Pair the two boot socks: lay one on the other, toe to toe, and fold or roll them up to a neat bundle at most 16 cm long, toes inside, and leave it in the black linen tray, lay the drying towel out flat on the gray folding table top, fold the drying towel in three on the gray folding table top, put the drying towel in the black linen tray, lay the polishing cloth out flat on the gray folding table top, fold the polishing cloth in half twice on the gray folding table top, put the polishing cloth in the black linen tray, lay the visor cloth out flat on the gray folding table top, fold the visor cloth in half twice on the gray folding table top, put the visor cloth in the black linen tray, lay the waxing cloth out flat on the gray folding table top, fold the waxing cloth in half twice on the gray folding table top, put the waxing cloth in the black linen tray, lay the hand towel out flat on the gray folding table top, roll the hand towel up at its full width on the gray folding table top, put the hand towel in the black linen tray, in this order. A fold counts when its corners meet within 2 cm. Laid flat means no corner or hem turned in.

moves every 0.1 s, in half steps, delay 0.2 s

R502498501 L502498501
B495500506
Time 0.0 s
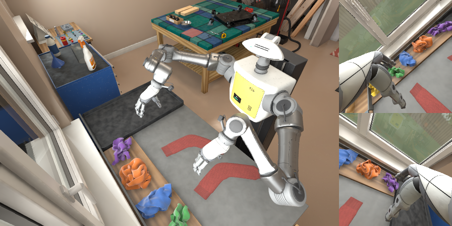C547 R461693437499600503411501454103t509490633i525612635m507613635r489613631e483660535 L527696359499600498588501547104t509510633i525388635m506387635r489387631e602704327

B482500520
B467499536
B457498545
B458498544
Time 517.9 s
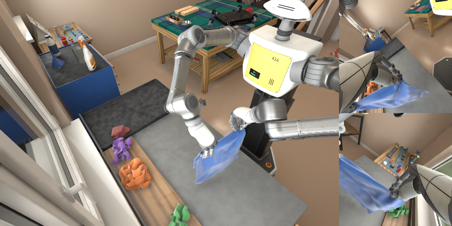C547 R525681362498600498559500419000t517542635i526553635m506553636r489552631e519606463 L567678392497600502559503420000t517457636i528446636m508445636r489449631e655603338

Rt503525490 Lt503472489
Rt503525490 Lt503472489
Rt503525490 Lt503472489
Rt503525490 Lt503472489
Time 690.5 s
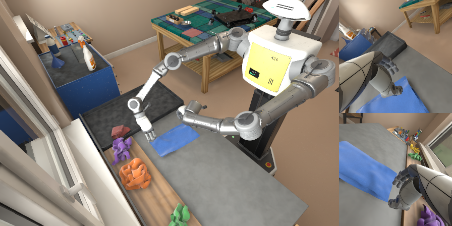C547 R452750439499600497550498414045t514520634i525581635m506581635r489582631e495658506 L509748471497600502551504414044t514479634i525419635m506418635r488418631e576674388

R537500465t500505500i500497500m500499500r500499500 L525502464t500498500i500501500m500501500r500501500
R539500462500498500500t500499500i500499500m500499500 L528502461500498500500t500490498i499506499m500504499
R538498463i500499500 L528502464t500498500i500501500m500501500
R539498466500498500500 L527502465t500503500i500499500
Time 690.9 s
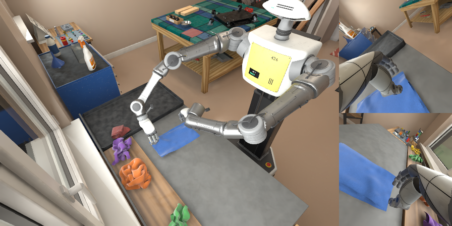C547 R457751433499600497551498414039t514524634i525579635m506579635r489579631e495656505 L513748465497600502552504415039t514477634i525421635m506421635r489420631e579673383

R537500468 L525502464500498500500t499507501
R537502465500498500500 L526500462
R537502465 L526500462
R537500465500498500500 L528502461498498499500
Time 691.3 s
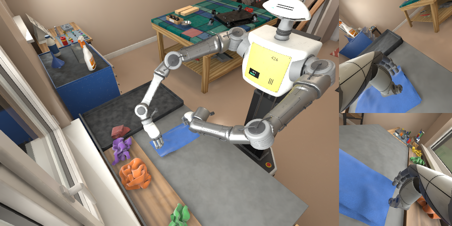C547 R465751426499600497552498415039t514523634i525578635m506579635r489579631e495654502 L519749458496600502553504415039t514477634i525422635m506421635r489421631e583672375

R536498467 L528502464
R530496472 L524500470500498500500
R524496480 L517500480
R515496489 L510500490
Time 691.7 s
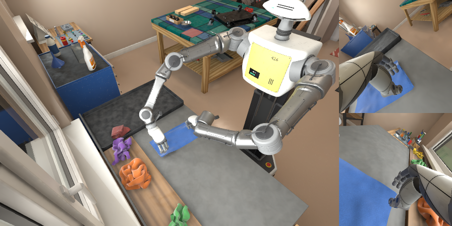C547 R472752419499600498553498415039t514523634i525578635m506579635r489579631e496654498 L524750450497600502554503416039t514477634i525422635m506421635r489421631e588671368

hold
hold
hold
hold
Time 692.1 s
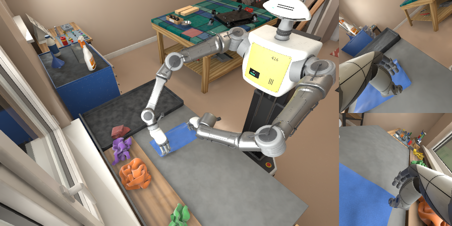C547 R474751416499600497553498415039t514523634i525578635m506579635r489579631e496653497 L525750448497600502554504416039t514477634i525422635m506421635r489421631e591671365

hold
R502498501
R502500501500498500500
hold
R503498500
hold
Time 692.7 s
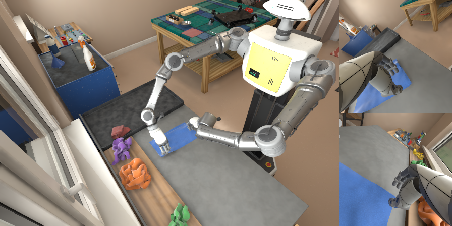C547 R473752417499600497553498416039t514523634i525578635m506579635r489579631e496654496 L525750448497600502554503416039t514477634i525422635m506421635r489421631e591671365

Ri500498500m500499500r500498500 Lt500498500m500501500r500502500
R504504501i500499500m500501500r500497500 L503506500502500501500t500499500m500500501r500504500
R504510501502500501500t501509499i500495499m500498500 L504514498t501490499i500504500m500502500r500503500
R506518499503500502500t500500501i500499500m500499500 L502524497503500502500t500499500i500500501m500501500r500501500
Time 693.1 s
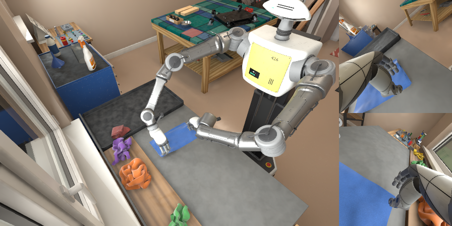C547 R473752416500600497554498416039t514523634i525578635m506578635r489578631e496654496 L525750448497600502554503416039t514477634i525422635m506422635r489421631e591671365

R505522496505500503500t500499500m500499500 L501528498505500503500t500499501i500502501m500503500
R507524497505500503500t500511498i499493499m500496499 L501528498505500503500t500491498i500506499m500505499
R506522499t500501500i500499500m500499500 L503522500505500503500t500501501i500502500m500501500
R504520501t500504500i500498500m500499500 L504516501t500502500r500501500
